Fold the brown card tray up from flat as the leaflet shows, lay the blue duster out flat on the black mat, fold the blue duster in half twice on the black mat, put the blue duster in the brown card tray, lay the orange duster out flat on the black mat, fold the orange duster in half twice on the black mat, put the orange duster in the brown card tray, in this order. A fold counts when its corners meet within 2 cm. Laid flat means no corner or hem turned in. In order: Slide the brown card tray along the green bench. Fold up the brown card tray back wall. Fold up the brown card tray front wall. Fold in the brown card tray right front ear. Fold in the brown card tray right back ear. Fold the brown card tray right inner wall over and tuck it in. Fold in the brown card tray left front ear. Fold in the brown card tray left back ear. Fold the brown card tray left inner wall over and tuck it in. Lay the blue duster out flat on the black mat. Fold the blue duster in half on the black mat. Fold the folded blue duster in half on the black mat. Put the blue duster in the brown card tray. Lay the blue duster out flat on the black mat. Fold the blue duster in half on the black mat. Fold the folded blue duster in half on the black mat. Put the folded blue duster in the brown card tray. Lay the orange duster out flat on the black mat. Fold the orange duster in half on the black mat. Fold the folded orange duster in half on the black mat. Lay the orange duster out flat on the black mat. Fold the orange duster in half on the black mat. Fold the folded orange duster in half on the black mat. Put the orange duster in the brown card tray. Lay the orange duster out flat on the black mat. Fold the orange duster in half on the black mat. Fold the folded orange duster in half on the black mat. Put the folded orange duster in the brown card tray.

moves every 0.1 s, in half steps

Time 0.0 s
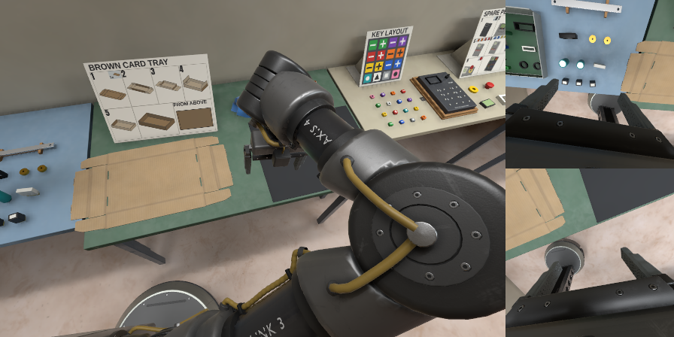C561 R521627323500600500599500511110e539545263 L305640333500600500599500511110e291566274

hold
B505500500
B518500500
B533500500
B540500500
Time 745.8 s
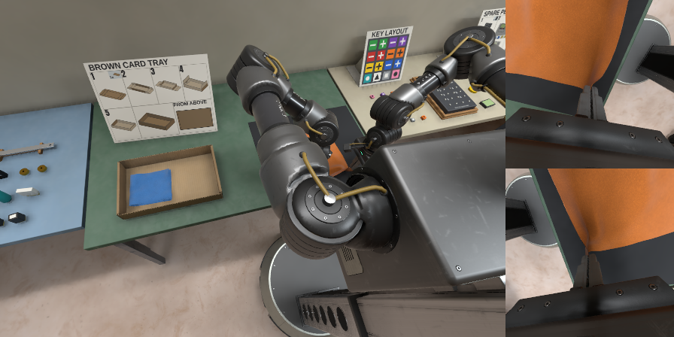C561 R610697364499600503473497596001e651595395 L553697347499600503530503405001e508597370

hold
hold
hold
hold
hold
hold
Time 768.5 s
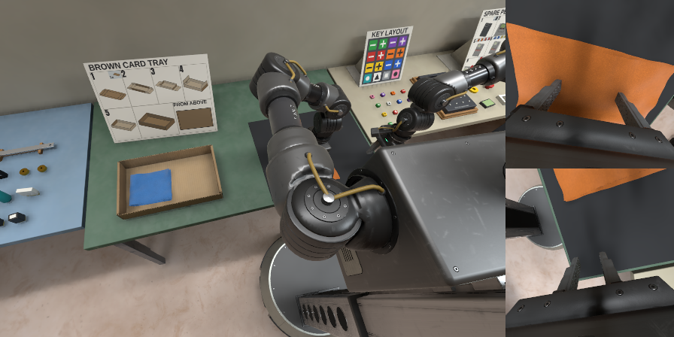C561 R625688369486599497476500597036e686594391 L572704380500600500526500403100e521602372

L498504498500514500500
hold
hold
R498502498 L500494500
R492502497 L498482498500502500492
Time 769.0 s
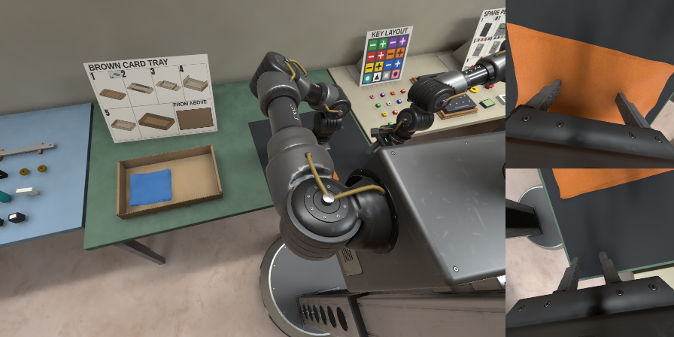C561 R625688369486599497476500597036e686594391 L572704380500600500522500403100e521601372

R483504491500500498500 L496468487
R474504485500500498505 L492464474500500498481
R465508478503500496500 L491472460503498496500
R457510476503500496500 L486482451503498494489
R453512476503500496500 L485490447503500494500e470494495
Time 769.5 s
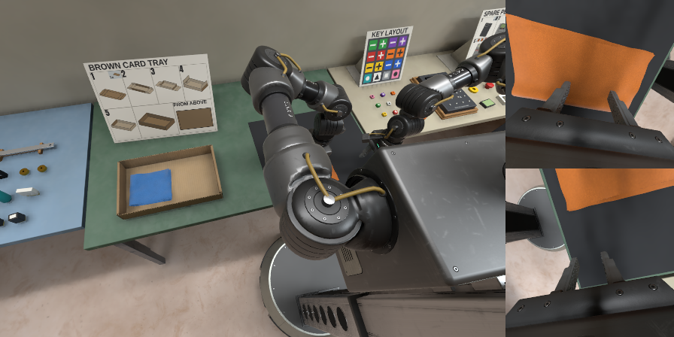C561 R618690365488599498476499597041e675596394 L570697373502600502523501403070e516598371

R453510476503500496497 L485494447501500494489
R456512474503500496500 L487496445501500494500
R455514476503500496500 L486498443501498496489
R453514478503500496500 L485498445503500496500
R453516480 L487500447503500494492
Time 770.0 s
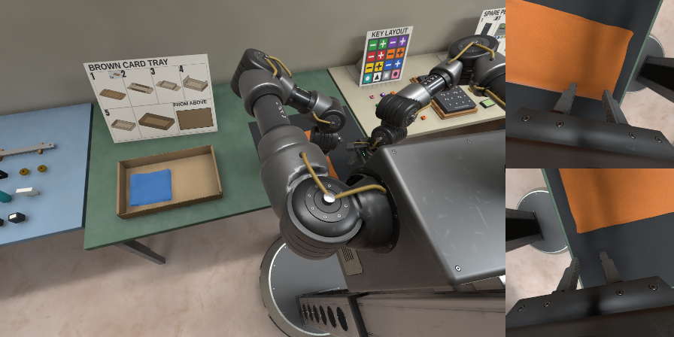C561 R606694359492600500476498597038e656600394 L566696358507600504523502403041e509599370

R454518482500500498500 L489504445
R454520484e439514491 L491510448501498496500
R458520487 L495514459
R460520487 L499516471
R469514491 L500510486
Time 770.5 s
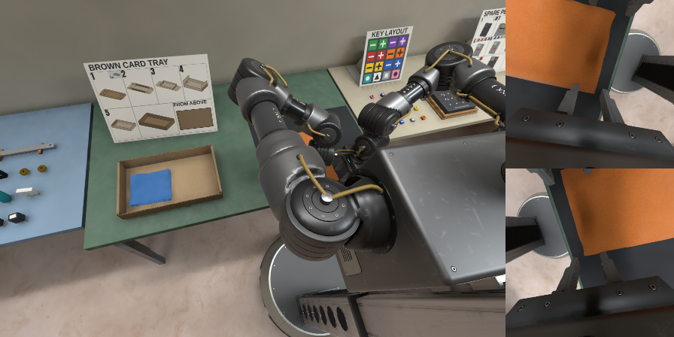C561 R595698356493600500476498597038e642604392 L564699348510599505524502403039e507604369

R479512494 L501506494
hold
R496502499
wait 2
R500510500 L500510500
R498522500 L498520498e500512498
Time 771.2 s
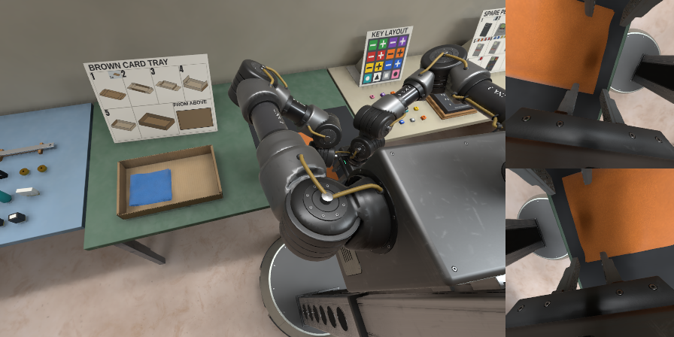C561 R593700355492600500476498597038e640606391 L564700348509599505524502403039e508605369

R498528502 L498526498
R498524502 L498522498
R498518502 L498516500
R498512500 L498512500
L500506500
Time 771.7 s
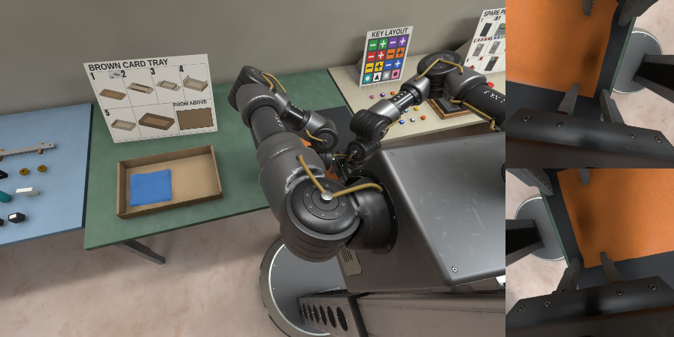C561 R592704355492600501476497597038e640610391 L564704347509599505524503403040e507609368

hold
hold
R498510502500500500495 L499506504500500500494
R497510504500500500490 L499506506500500500488
R497510508 L499506508
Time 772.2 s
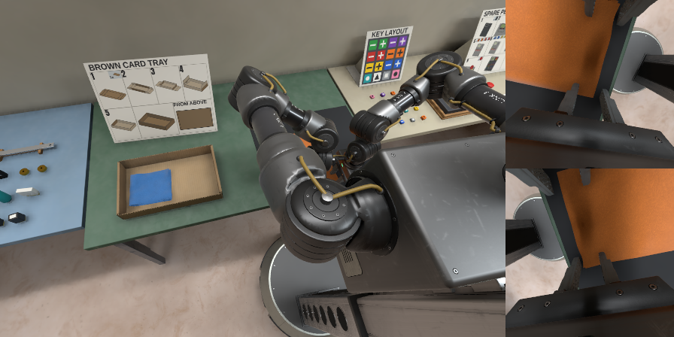C561 R592704355492600502476496597028e639610390 L564704347509599505524503403035e507609368

R499510508498500500494 L496506510500500500488
R498510510 L496506510
R499510506498500500494 L498506510500500500493
R499510508 L498506510
R501510508498500500497 L497506508
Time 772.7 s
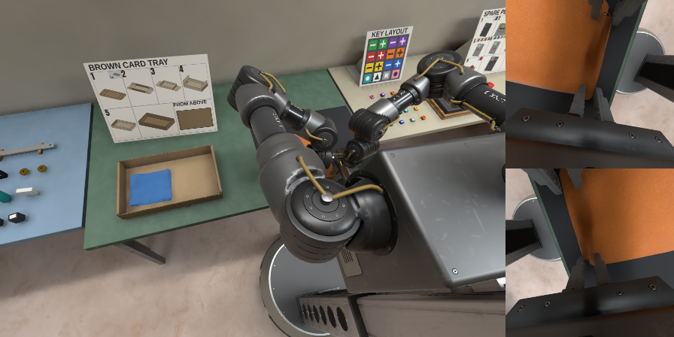C561 R591704357493600502476496597017e639609391 L564704349509599506524503403017e507608368

R501510508500500500491 L497506508
hold
R502510502498500500508
hold
hold
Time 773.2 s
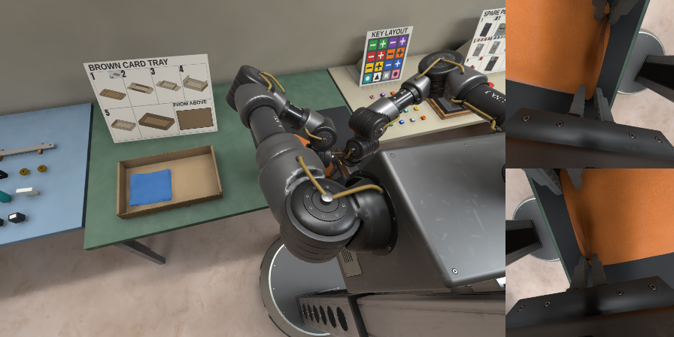C561 R591704358492600501476497597012e640609391 L563704350509599506524503403017e506608368

hold
hold
hold
R501510504500502500494 L499506504500500500494
R501510508500502500492 L499506508500500500492
R500508510 L496506510
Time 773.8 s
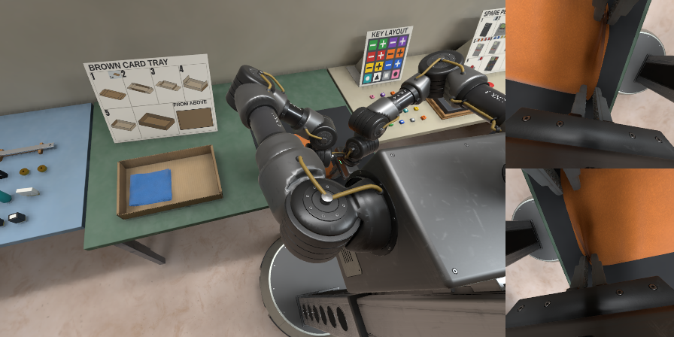C561 R591704358492600502477496597008e640609391 L563704350509599506524504403008e506608368

R501508508498500500495 L497506508498500500493
R500508510 L497504508
R501506508500500500500 L497504508500500500500
R503506509 L495502507
R503504507 L495500503
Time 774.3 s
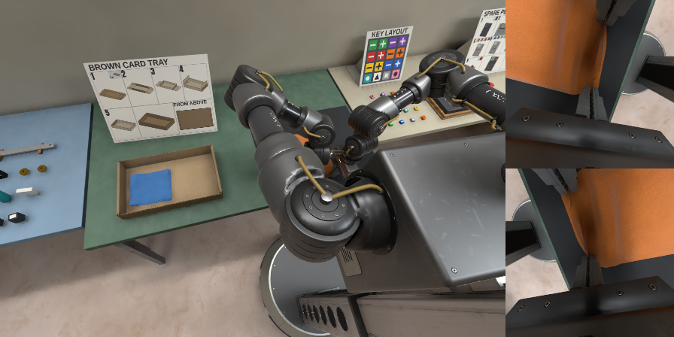C561 R591704360492600501476497597002e641609391 L563704352510599506524503403003e505607367

L496500501500500500495
R502502502 L498500500
hold
hold
R504502501 L498500500
hold
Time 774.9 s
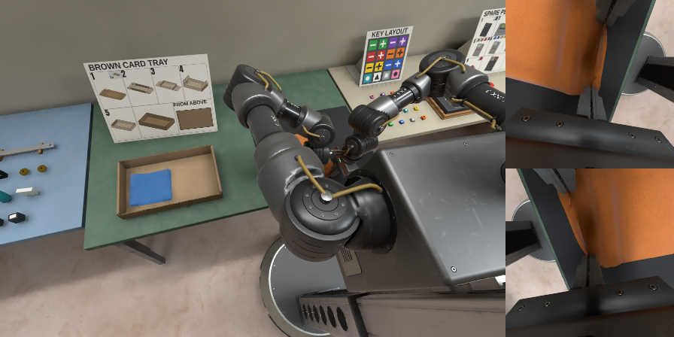C561 R591704360492600501476497597002e641609391 L563704352510599506524503403001e504607367

hold
hold
R502496498496500497500 L498496498496500501500
R505492497494500497500 L499492494494500501500
R506488491 L502490488
R507490485502500500500 L503490480500500500500
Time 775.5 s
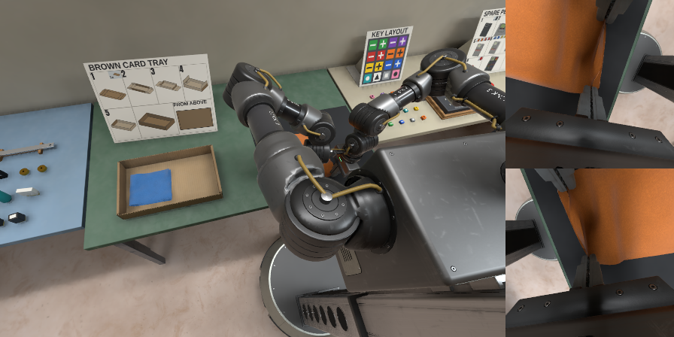C561 R591703359493600499477499597002e641608391 L563702351510599503524501403001e504606368

R506494479504500501500 L506494477504500501500
R506498479504500501500 L504498476506500501500
R505500481 L504502478
R504500487502500498500 L503502484502500502514
R503498492 L502504486500500502511
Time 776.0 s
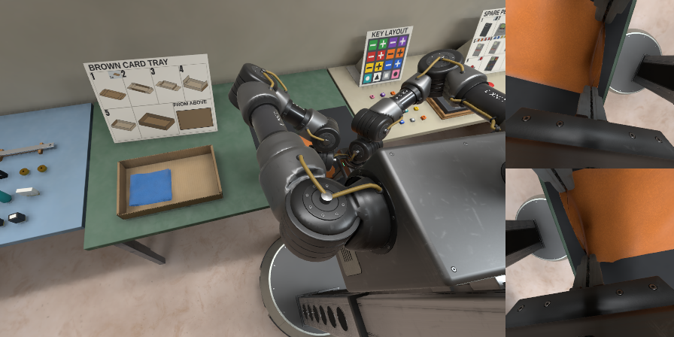C561 R592702354492600502477497597002e639608391 L564702346510599506524504403001e508607368

R503496496 L502502488500500500522
R502490500 L502500490
R500486500 L503496494500500500522
R500482502 L501488496498500500500
R499478504 L500482500496500499508
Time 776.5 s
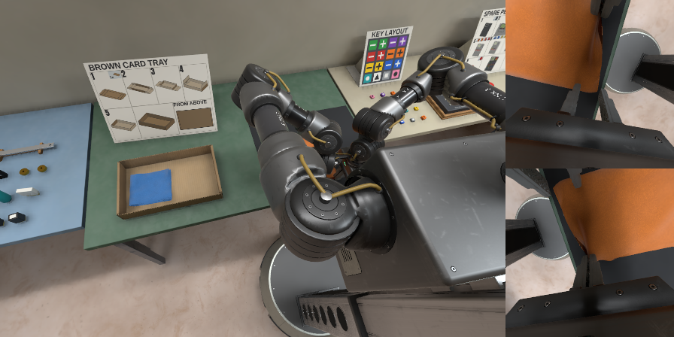C561 R593700354493600502477496597002e638606391 L565702344509599506524504403034e510607369

R497476508 L499478506494500499500
R496476511e501470504 L498478510
R496478511 L498482510498500500500
R496480511 L499486506e497480504
R499486508
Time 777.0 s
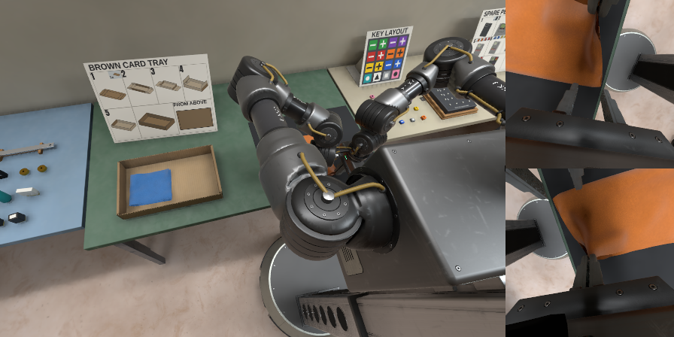C561 R592694357493600502477496597002e639600392 L564696345510599503524500403042e508602369

R499488508 L500496500500500500505
hold
L500500500
L500500500500500500497
hold
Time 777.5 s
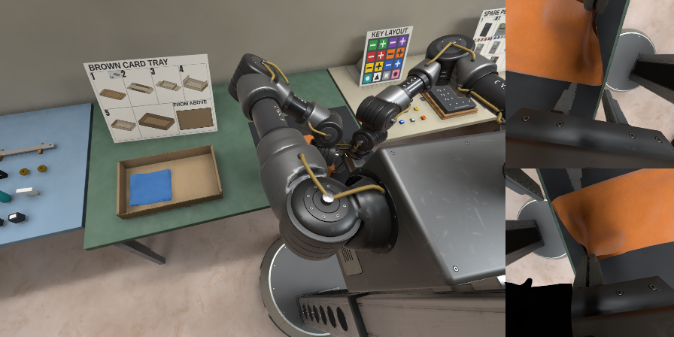C561 R592692358493600502477496597002e639599392 L564696345510599503524500403047e508601369

hold
hold
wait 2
L507502495500498500500
L514506490500496498503
L521514485500494498500
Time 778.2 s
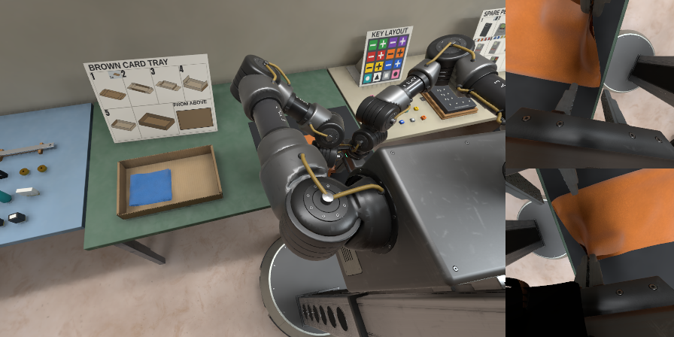C561 R592692358493600502477496597002e639599392 L566697344511599503526500403047e509602369

L521522485502492498500
L514524488500494498495
L505524495
L500522498
L500522500
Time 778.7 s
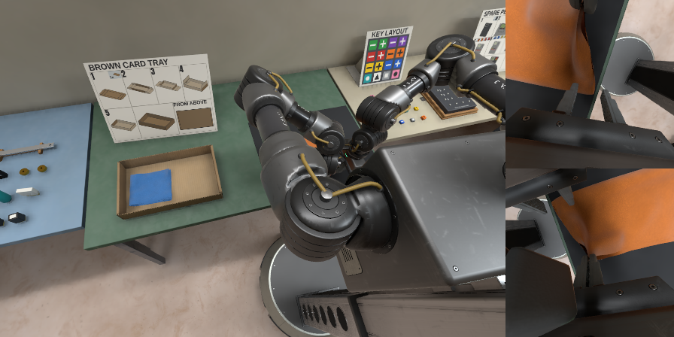C561 R592692358493600502477496597002e639599392 L568702343512599503529500404042e511609369

L500518500
L500512500502500500493
L499506504
L499504506500500500495
L499504508
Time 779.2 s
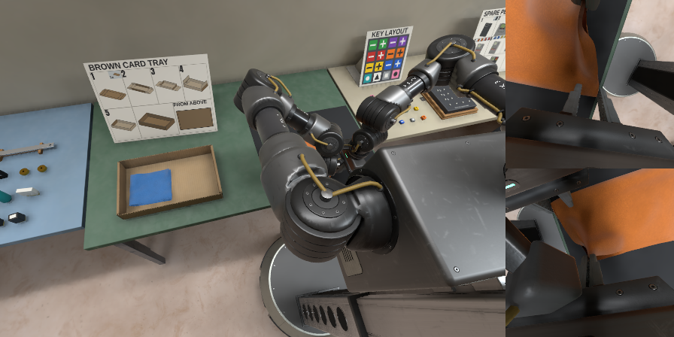C561 R592692358493600502477496597002e639599392 L568704343511599504529501404030e511611368

L499504508500500500494
L497504508
L497504508502500500494
L496504510
L497504508500500500494
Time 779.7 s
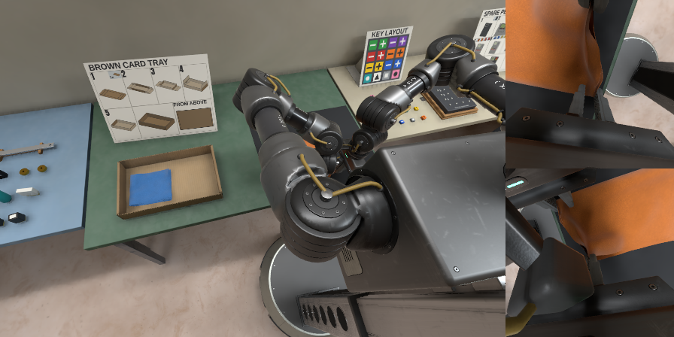C561 R592692358493600502477496597002e639599392 L568704345511599506529502404013e510610368

L497504508500500500500
L497504508502500500495
L497504508
L497504508502500500495
L496504510502500500495
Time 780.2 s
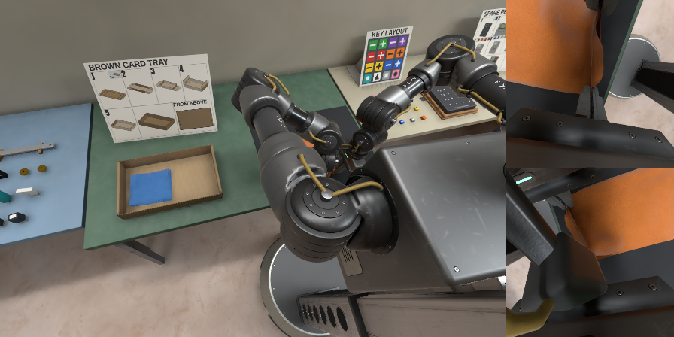C561 R592692358493600502477496597002e639599392 L567704347511599507529503404002e510610368

L497504508504500503500
hold
hold
L500504502
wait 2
L500500502
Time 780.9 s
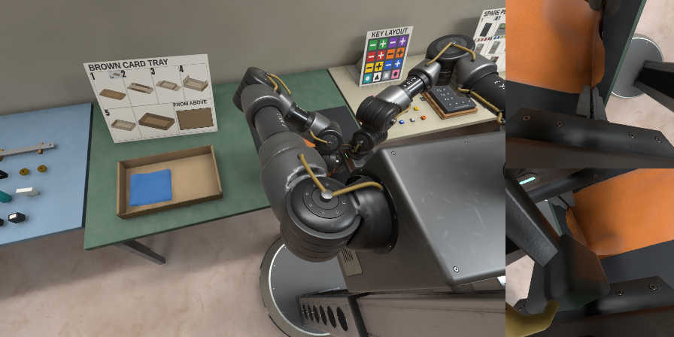C561 R592692358493600502477496597002e639599392 L567704348510599508529505404003e511609368

L500494502
L500484502
L498472502
L497464504e499464508
L495464507
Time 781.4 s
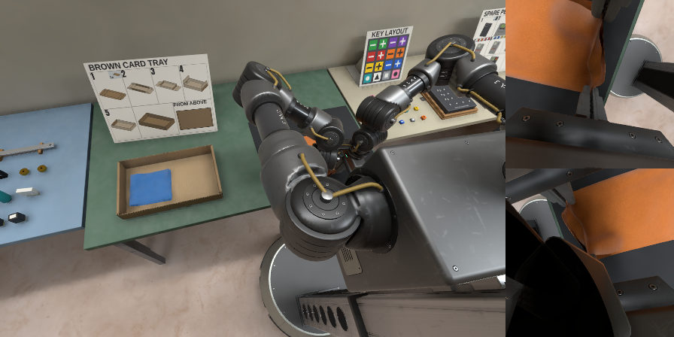C561 R592692358493600502477496597002e639599392 L567700348510599508529505404003e510605369

L496468511
R500500500 L496476513
L498486510
L499494504
hold
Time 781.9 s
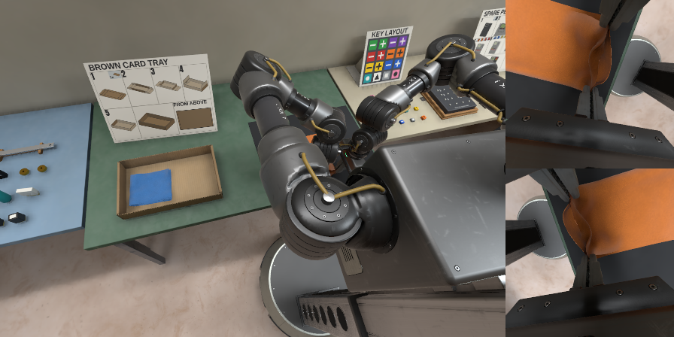C561 R592692358493600502477496597002e639599392 L566694351510599508529505404003e509600370

hold
R500488502498502502500 L497484508495500495500
R499476508493504503500 L493468517491498492500
R496468524493504507500 L489460531492496490500
R496468538492504509500 L488466536493496491500
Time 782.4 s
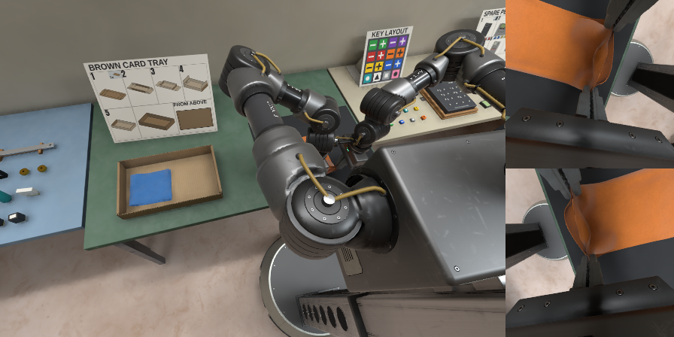C561 R591688361490599499479499598002e643596394 L564689354515599504530499405003e502596368

R493470550490506510500 L484472546496496489500
R492474556490506512500 L481476552498496489500e443476480
R491482563492506513500 L480482555498496489500
R489490565492504513500 L480490559498496489500
R488498571492506511500e540500501 L479498563498496489500
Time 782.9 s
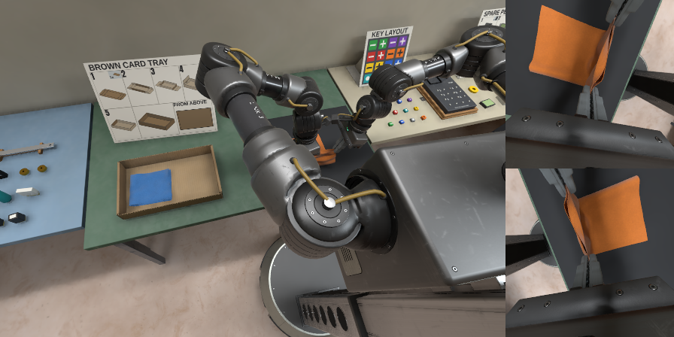C561 R589683374480598492483504598002e657594395 L560684366522597502533494406003e489591364

R487506573492506509500 L479508565497498491500
R487518575493506505500 L479518565497498493500
R485528573493506503500 L481524564495496495500
R487536565494506499500 L484532556494496497500
R490538557494506499500 L485536550494496499500e513516506
